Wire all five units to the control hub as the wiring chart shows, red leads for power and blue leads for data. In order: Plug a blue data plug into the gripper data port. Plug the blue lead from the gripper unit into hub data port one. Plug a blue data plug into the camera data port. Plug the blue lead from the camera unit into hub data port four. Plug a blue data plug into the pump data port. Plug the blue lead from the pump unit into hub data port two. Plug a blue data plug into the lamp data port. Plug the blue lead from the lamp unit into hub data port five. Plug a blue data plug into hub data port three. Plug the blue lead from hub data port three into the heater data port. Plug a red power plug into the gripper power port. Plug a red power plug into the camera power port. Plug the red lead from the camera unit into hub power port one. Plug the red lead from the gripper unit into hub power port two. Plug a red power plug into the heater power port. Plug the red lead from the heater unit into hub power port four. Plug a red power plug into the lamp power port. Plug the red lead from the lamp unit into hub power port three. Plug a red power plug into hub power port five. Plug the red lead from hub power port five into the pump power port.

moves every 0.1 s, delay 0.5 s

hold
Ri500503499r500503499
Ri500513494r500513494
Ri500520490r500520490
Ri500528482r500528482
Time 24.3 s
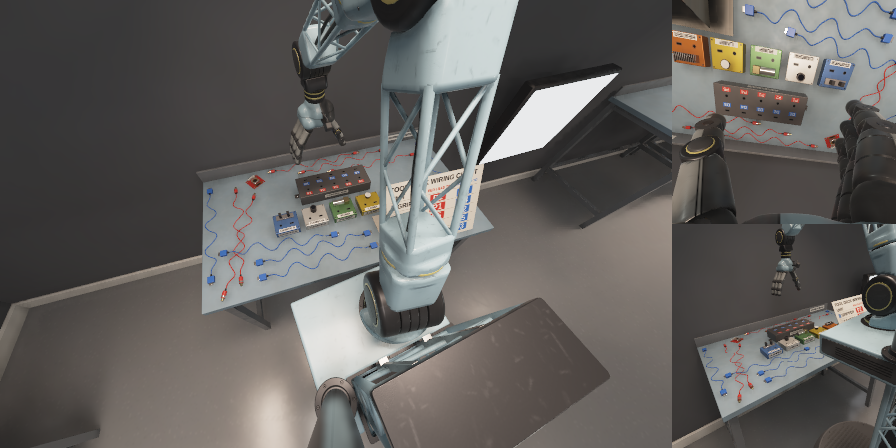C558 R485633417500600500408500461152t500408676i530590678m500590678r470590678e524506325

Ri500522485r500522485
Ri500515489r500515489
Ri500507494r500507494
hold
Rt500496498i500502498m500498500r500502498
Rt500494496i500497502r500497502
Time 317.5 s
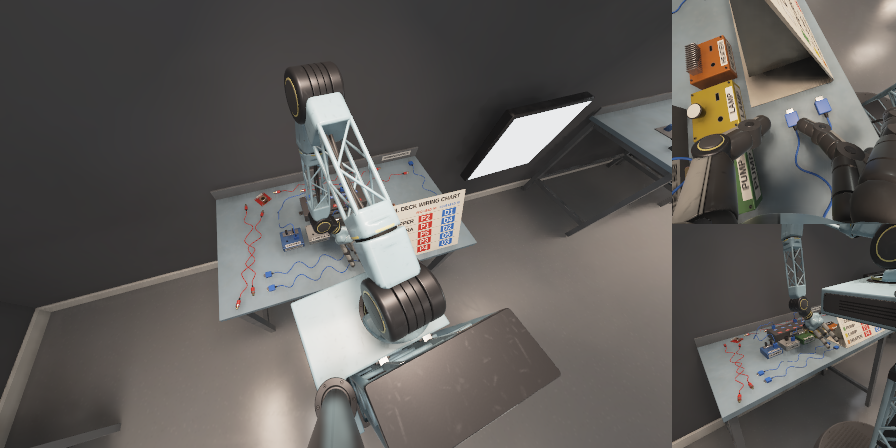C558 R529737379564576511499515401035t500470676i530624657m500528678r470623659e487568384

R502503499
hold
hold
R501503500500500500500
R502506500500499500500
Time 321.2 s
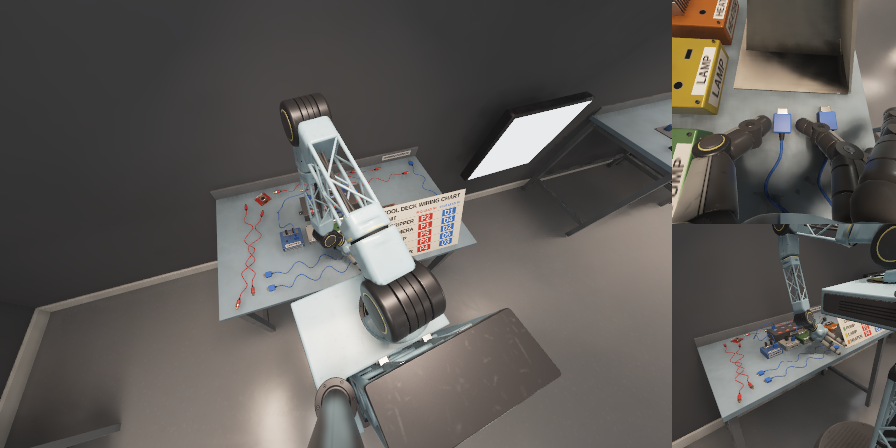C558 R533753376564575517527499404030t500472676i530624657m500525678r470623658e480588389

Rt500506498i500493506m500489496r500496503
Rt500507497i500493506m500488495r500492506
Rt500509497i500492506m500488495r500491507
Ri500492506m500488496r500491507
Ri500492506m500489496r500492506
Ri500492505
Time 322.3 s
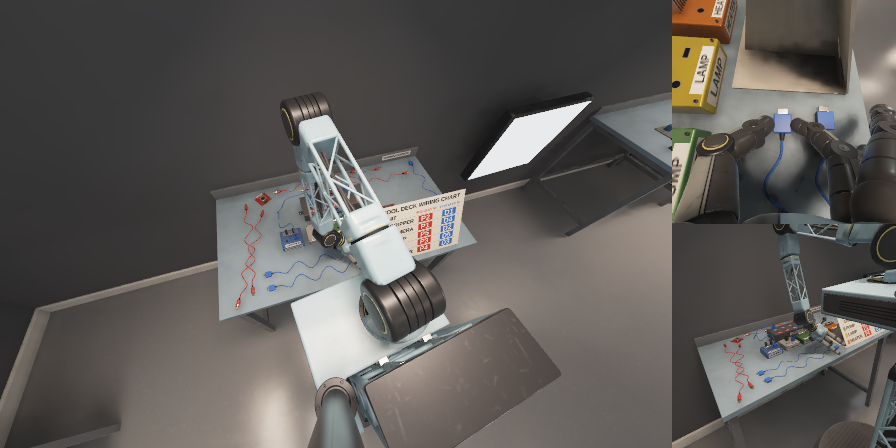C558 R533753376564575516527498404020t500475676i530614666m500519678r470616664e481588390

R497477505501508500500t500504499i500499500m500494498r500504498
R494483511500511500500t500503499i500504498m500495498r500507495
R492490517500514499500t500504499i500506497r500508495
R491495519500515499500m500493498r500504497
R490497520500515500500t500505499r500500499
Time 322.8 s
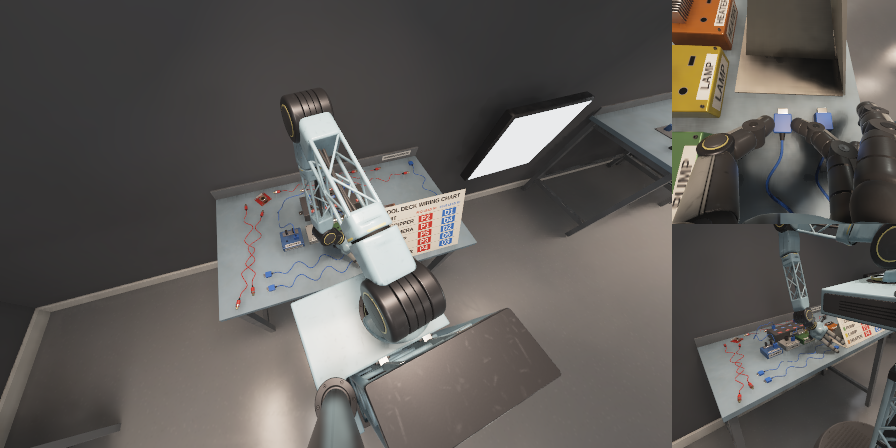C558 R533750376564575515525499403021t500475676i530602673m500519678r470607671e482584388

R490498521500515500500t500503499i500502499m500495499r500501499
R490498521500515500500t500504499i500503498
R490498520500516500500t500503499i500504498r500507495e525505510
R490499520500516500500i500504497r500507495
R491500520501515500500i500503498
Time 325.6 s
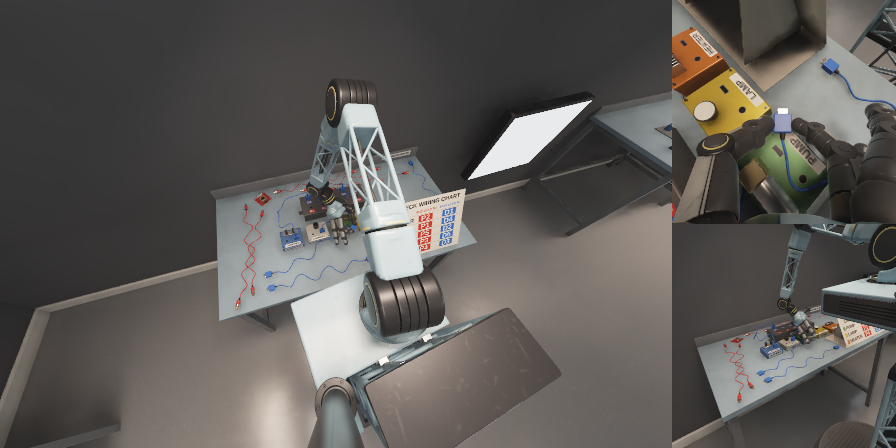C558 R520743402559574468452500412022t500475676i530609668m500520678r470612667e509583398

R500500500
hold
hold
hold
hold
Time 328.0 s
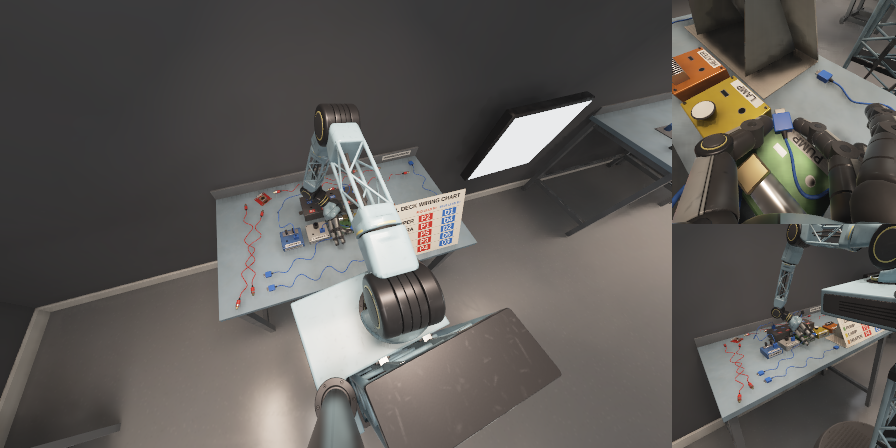C558 R519745403571556458449500414026t500473676i530609668m500522679r470611668e501600400

Rr500504497
Rr500504497
Rr500505497
Rt500502499i500515489m500497499r500515488
Rt500505500m500493499
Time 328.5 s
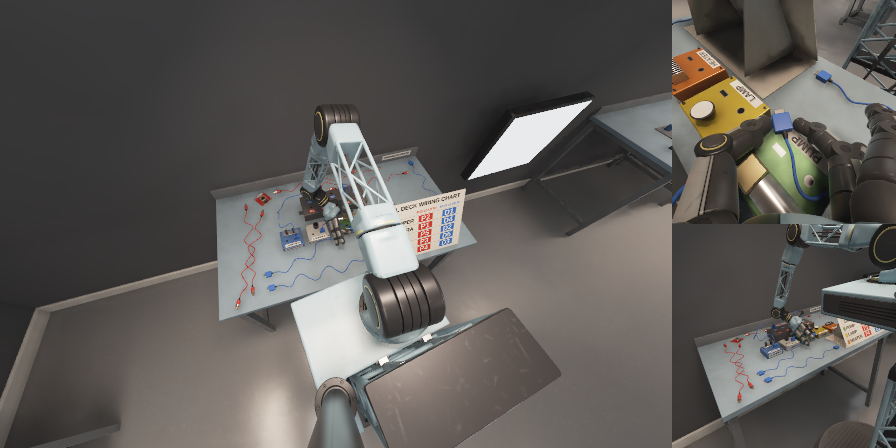C558 R519745403571556458449500414026t500472676i530609668m500522679r470609669e500600400

Rt500505500m500497499
Rt500504499i500504497m500493498r500503497
Rt500512495i500496504m500480492r500498502
R500500500t500520492i500493506m500469486r500493505
Rt500517494i500493506m500473489r500493506
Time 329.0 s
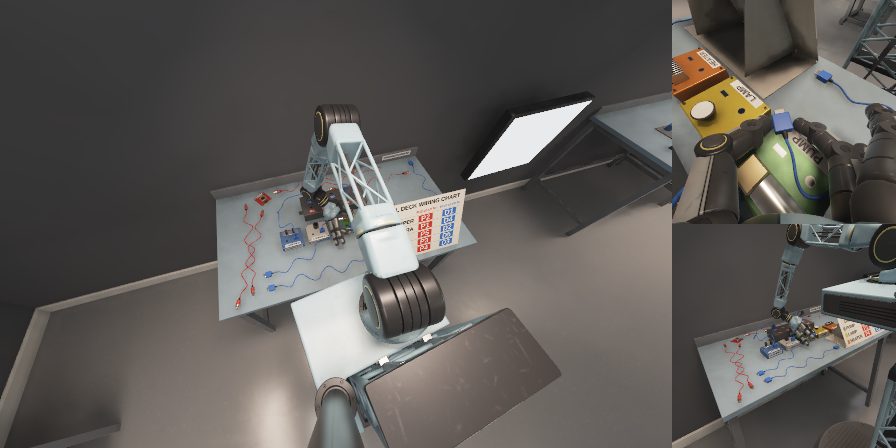C558 R519745403572556458449500414026t500473676i530612666m500522679r470614666e500600400

Rt500511497i500492506m500483494r500492506
R500497500502501501500t500510497i500492506m500484494r500492506
R500494500504502503500i500492506r500492506
R500490501506504506500i500492505r500492505
R500488501508505508500i500493504r500492505
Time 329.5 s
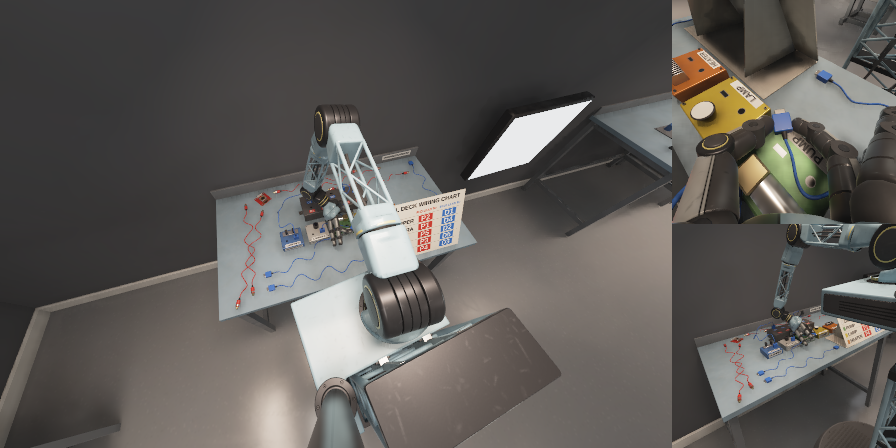C558 R519745403572555458449501414021t500475676i530621661m500519678r470622660e500600400

R500487501510506510500t500512496m500481493r500493504
R499487500510507511500i500494503m500482493r500492504
R499489500510507511500i500493504m500481493
R499492500511507510500t500514495m500478491r500494503
R499495499511507510500t500517494i500495502m500475489r500494502
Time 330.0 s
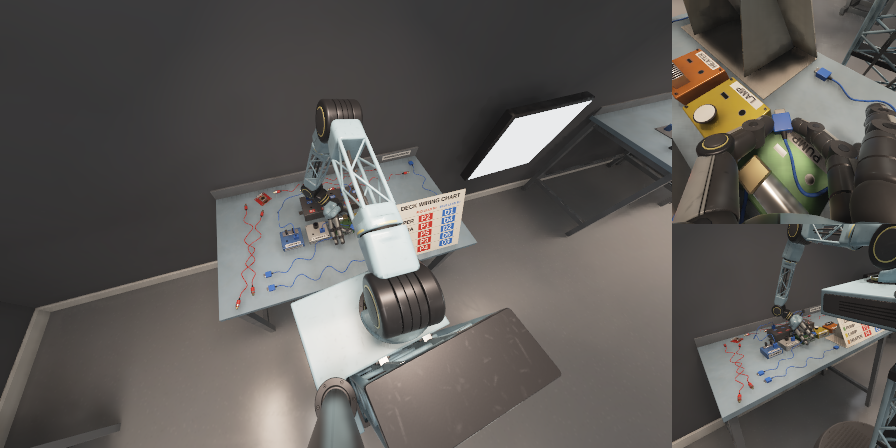C558 R519743403568561459446503416021t500475676i530610669m500519678r470610669e503594400

R499495499511506511500t500519493m500472487r500495502
R500495499511506511500t500521492m500469486
R500495499511507511500i500498501m500468484
R499496499510507511500
R499496499510506511500
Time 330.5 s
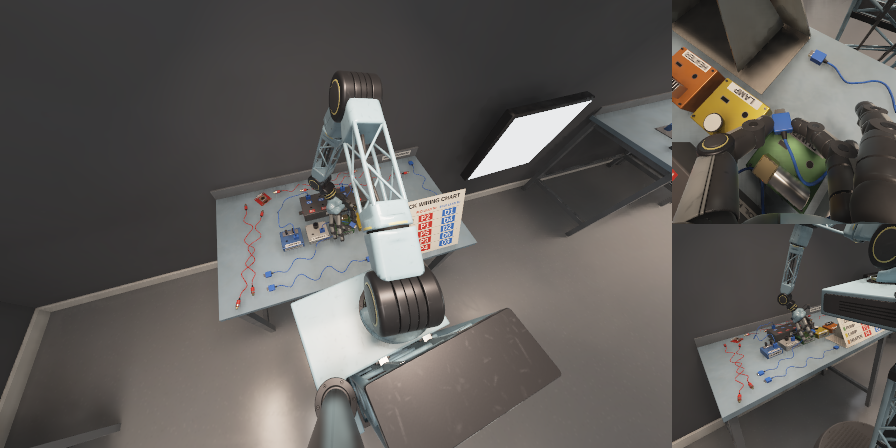C558 R518738403551579465436508424021t500475676i530600675m500519678r470599674e512576396

R499496499511506510500
R499496499511506510500
R499497499511506511500
R500497499511507511500
R500497499511507511500
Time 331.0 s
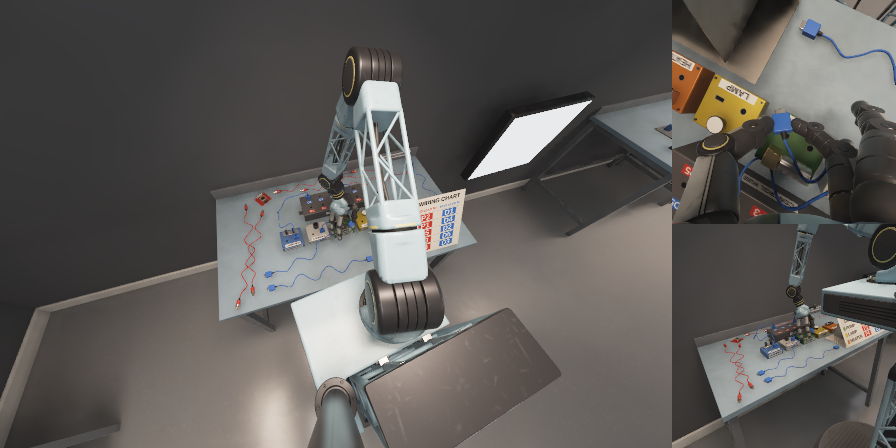C558 R517736403531592478425509434020t500475676i530596676m500518678r470594676e521563391

R498497499511506510500
R498498498511506510500
R499498499511506510500
R500499499511506510500
R501501500511506510500
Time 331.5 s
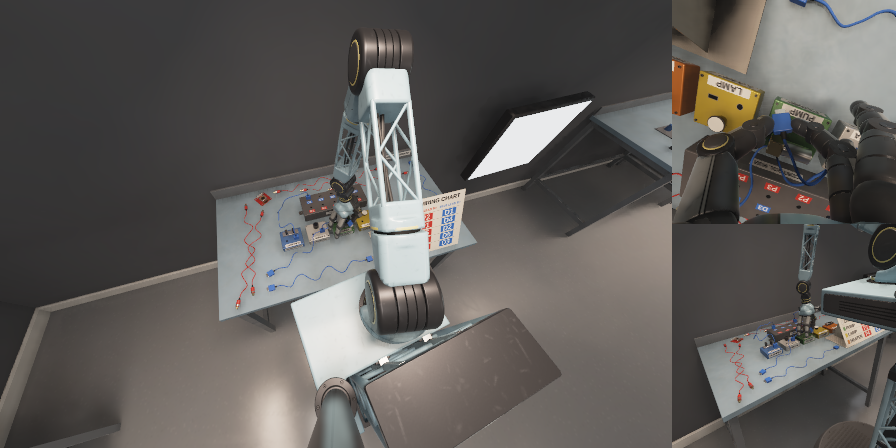C558 R516735403511599495417507445020t500475676i530595676m500518678r470594676e521553385

R501502500511506510500
R501503500511507510500
R501504500512507510500
R501504500512506510500
R501504499511505510500
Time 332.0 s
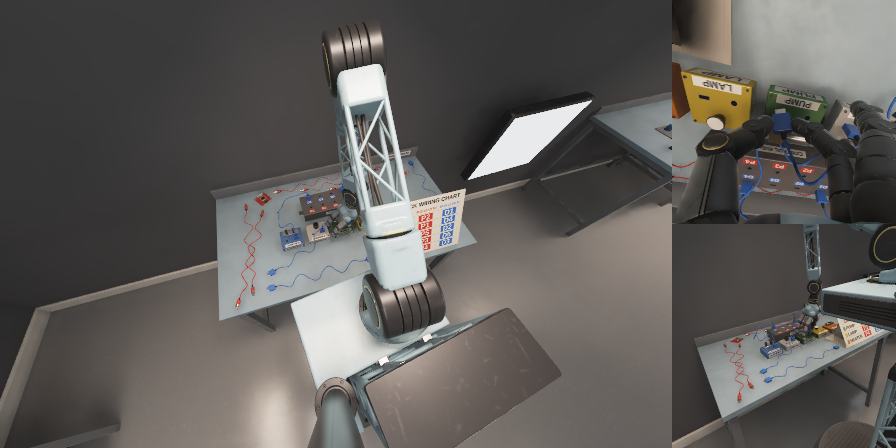C558 R515734403493599514410500456020t500475676i530595676m500518678r470594676e507551381

R501504500510505509500
R501504500508505507500
R499503500506503506500
R499502499504502504500t500520492i500499500m500471486
Rt500518493m500474488
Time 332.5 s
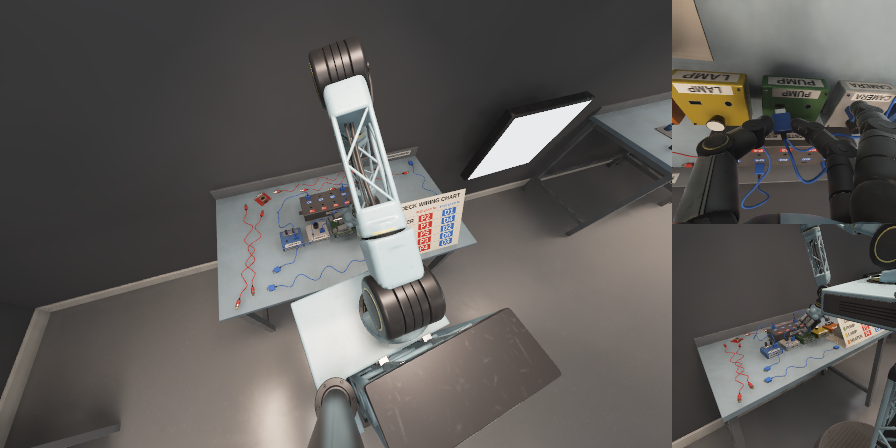C558 R515735403479591536406491467020t500475676i530595676m500518678r470594676e502560385

R500500499500500500500t500512496i500498501m500482493r500498501
Rt500510497m500485495r500499501
Ri500499500
Ri500501500r500501500
hold
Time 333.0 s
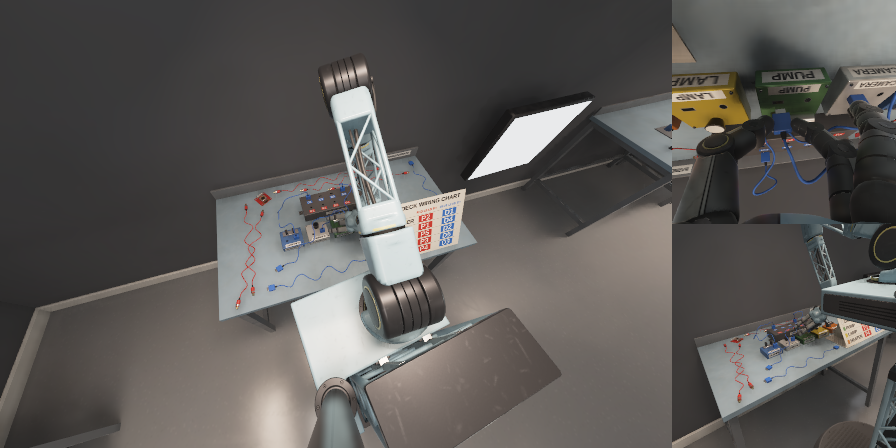C558 R515736404472583548405484472020t500475676i530595676m500518678r470594676e506569391

hold
R501501500
R501503501
R500504501499500500500
R500503501499501500500
R501503501499501501500
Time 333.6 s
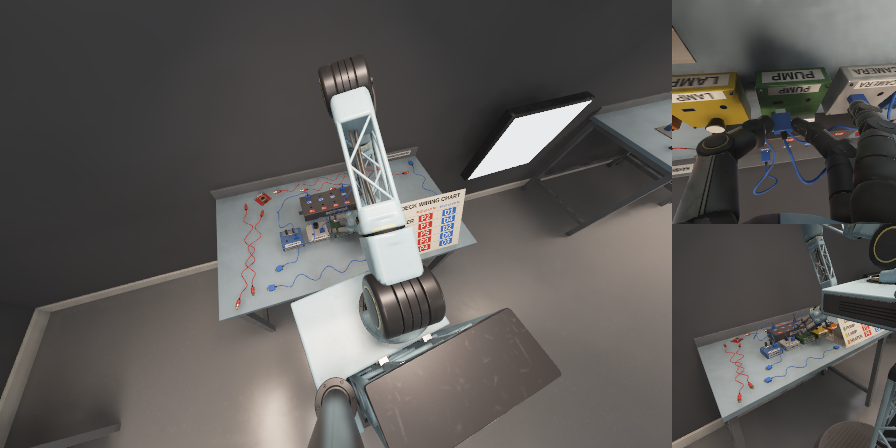C558 R515736404471582549405484472021t500475676i530594677m500519678r470594677e506569391

R501504502499501501500
R501504502
R500504501
R499503500
R500502500
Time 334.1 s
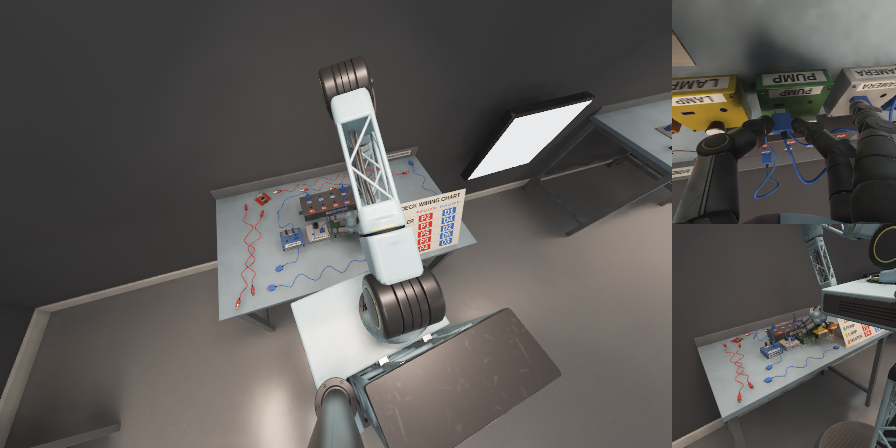C558 R515738404472583548405483473021t500475676i530594677m500519678r470594677e506570392

R500501500
R500501499
R500502499
R500502500
R500502500
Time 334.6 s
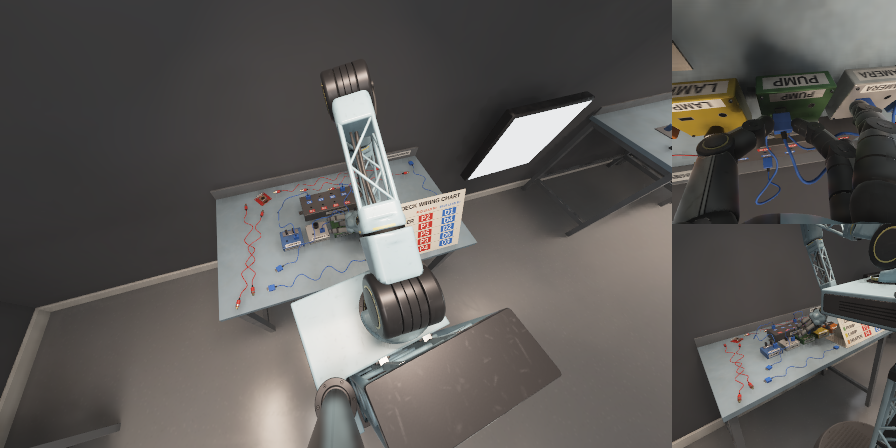C558 R515740405471583548405483473021t500475676i530594677m500519678r470594677e507572393

Rt500510496i500500499m500483493
R501502500t500512496m500480492r500501499
R501503500t500514495m500477490
R501503500t500516494m500474489
R500500500t500518493m500471487
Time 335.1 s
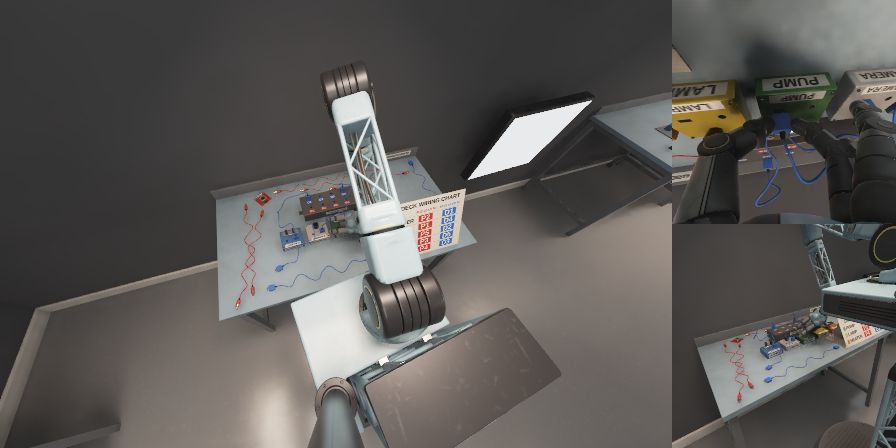C558 R515741405471583548405483473018t500477676i530594677m500517678r470594677e507573393

hold
hold
hold
hold
hold
